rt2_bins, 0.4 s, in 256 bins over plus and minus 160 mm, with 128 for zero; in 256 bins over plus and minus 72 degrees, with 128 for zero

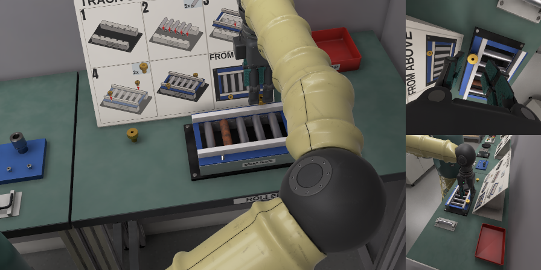R 771 29 960, -1 0 -100, -53 -85 1, 47. Camera 219 -543 1700, 38 55 -74, 77 -63 -7

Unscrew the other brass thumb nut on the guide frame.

0 132 126 126 128 128 128 147
